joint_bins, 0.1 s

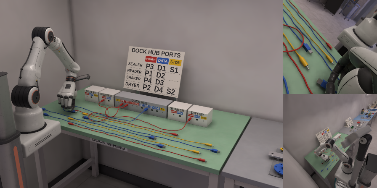R joints -8 33 104 -37 101 143, 451 7 13, -6 -2 -100, -96 -28 7, 0, tips 25 59 151, 27 75 152, 9 61 99, -14 57 89, -30 56 80. Torso joints 521. Base. Camera -1118 -1146 831, 87 36 -35, 38 -92 -1

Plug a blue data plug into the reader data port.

127 136 120 119 143 122 0 128 128 128 128 128 128 128 128 127 128 128 127 128 127 128 128 128 128 128
